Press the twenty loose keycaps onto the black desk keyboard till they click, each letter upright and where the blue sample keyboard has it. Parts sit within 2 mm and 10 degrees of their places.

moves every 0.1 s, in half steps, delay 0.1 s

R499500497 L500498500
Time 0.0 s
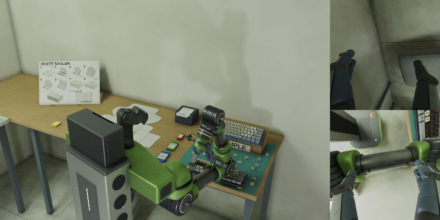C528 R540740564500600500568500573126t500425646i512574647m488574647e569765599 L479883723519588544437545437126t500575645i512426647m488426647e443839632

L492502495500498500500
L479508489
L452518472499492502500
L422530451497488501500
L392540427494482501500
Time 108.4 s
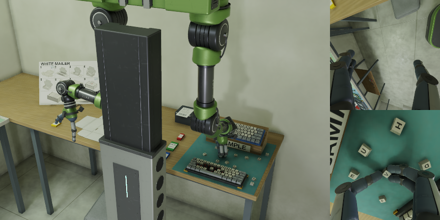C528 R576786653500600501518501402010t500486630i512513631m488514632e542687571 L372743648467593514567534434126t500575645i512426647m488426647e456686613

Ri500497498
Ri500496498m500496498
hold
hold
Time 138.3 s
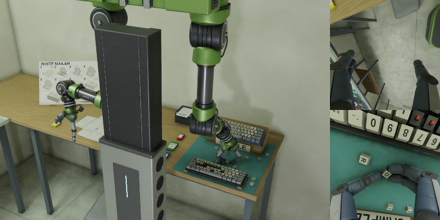C528 R584786634500600500401500514015t500484628i512516629m488516629e540687567 L372743648467593514567534434126t500575645i512426647m488426647e456686613

Rt500503502i500496501m500496501
Rt500499500i500501500m500495500
Rt500501499i500499499m500499499
Rt500503498i500497498m500498498
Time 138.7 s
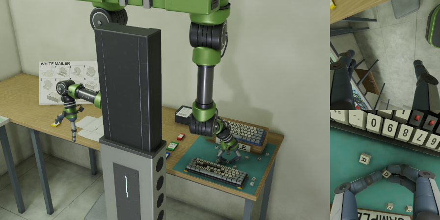C528 R584786634500600500401500514011t500486630i512514631m488513631e540687567 L372743648467593514567534434126t500575645i512426647m488426647e456686613

Rt500504498
Rt500503499i500498499m500499499
hold
hold
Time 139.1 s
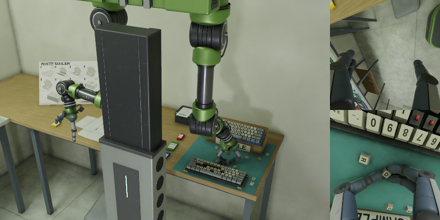C528 R584786634500600500401500514010t500486629i512514630m488513630e540687567 L372743648467593514567534434126t500575645i512426647m488426647e456686613

R500496497
R500490497498502499500
R500478497m500498499
R501468498498504499500i500497499
R501460498500514500500
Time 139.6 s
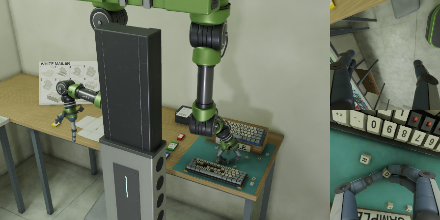C528 R584785634500600500401500515010t500487629i512514630m488513630e540687566 L372743648467593514567534434126t500575645i512426647m488426647e456686613

R500456497500528500500
R498460499500546503500
R500468500500560503500
R500478500500568503500t500503499m500497499
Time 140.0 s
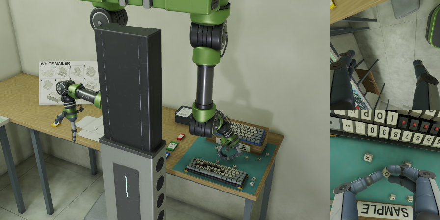C528 R584778634500600500404500527009t500487629i512514631m488513630e540687565 L372743648467593514567534434126t500575645i512426647m488426647e456686613

R501488498499574502500
R500494500499576502500i500496499
R501498498499576502500i500496498
R498498499502576501500
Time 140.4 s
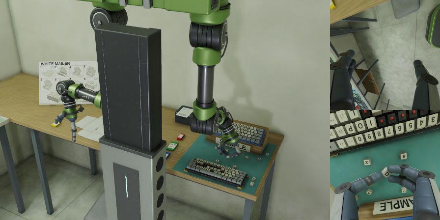C528 R584776634499600501422499562009t500487628i512514631m488512631e542687570 L372743648467593514567534434126t500575645i512426647m488426647e456686613

R495498496502574501500
R490498493502574501500
R481500489500574503500
R467500484502576501500
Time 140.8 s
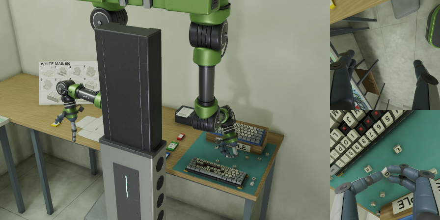C528 R583776634499600502454498589008t500487628i512513631m488512631e544687575 L372743648467593514567534434126t500575645i512426647m488426647e456686613

R458500480502576501500
R452498475504576501500
R448498473506576502500
R447498471507576500500
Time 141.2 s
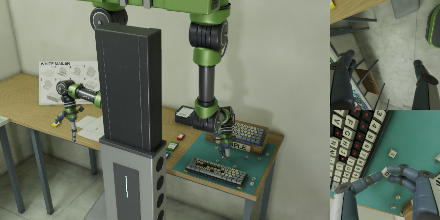C528 R577776632500600504496496600008t500487628i512513631m488512631e544687574 L372743648467593514567534434126t500575645i512426647m488426647e456686613

R446500473508576499500
R446500473504576501500
R446500476500576503500
R446498476498576503500
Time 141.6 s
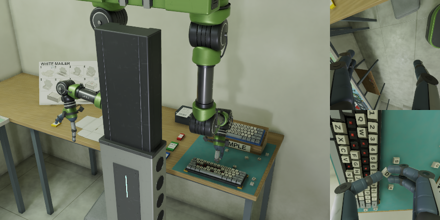C528 R569776627504600508537492592008t500487628i512513631m488512631e540687566 L372743648467593514567534434126t500575645i512426647m488426647e456686613

R447500474495576504500
R449498475498574503500
R447500474499574502500
R450498476502572501500
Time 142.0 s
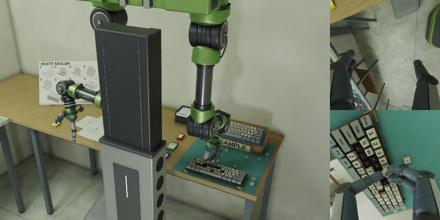C528 R560776624505600504572494569008t500487628i512513631m488512631e538687560 L372743648467593514567534434126t500575645i512426647m488426647e456686613

R453500476500566500500
R464500481502552501500
R475500487500536500500
R486500492502520501500
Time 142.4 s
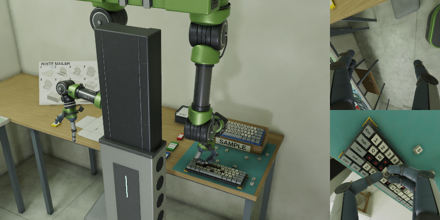C528 R552776620506600502592493538008t500487628i512513631m488512631e534686552 L372743648467593514567534434126t500575645i512426647m488426647e456686613

hold
hold
R500498500
hold
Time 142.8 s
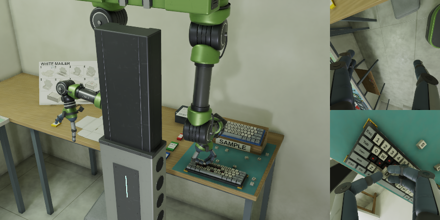C528 R551776619506600502595494529008t500487628i512513631m488512631e533685550 L372743648467593514567534434126t500575645i512426647m488426647e456686613

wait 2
R500506500
R500510500
R500514500500500497500
R500516500t500502500i500495497m500497498
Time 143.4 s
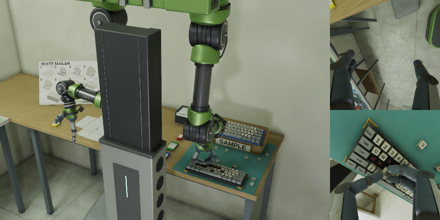C528 R551776619506600502595494529008t500487628i512513631m488512631e534685551 L372743648467593514567534434126t500575645i512426647m488426647e456686613

R498514499
R500512500t500501500i500497498m500498499
R500506500i500499500m500499500
Rt500500499i500501500m500501500
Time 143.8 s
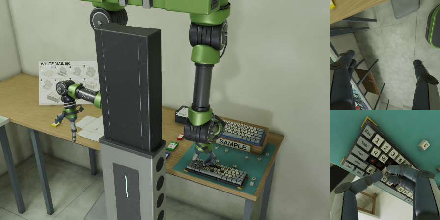C528 R551779620507600502595493529009t500487629i512513631m488512630e534685551 L372743648467593514567534434126t500575645i512426647m488426647e456686613

Rt500498499i500503500m500503500
Rt500496500i500504500m500504500
Rt500496500i500504500m500504500
Rt500497500m500504500
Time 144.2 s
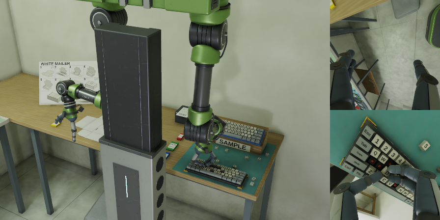C528 R551779620507600502595493529013t500485629i512516631m488514631e534685551 L372743648467593514567534434126t500575645i512426647m488426647e456686613

Rt500498501
hold
R501494498t500499501
R501488498t500499500
hold
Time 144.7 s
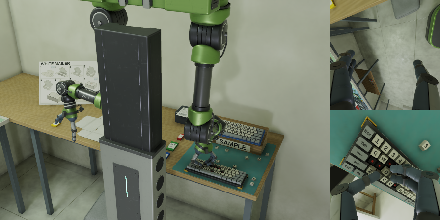C528 R551779620507600502595493529019t500482630i512518631m488518631e534685551 L372743648467593514567534434126t500575645i512426647m488426647e456686613

hold
hold
hold
R509498501
R516498505501500498500
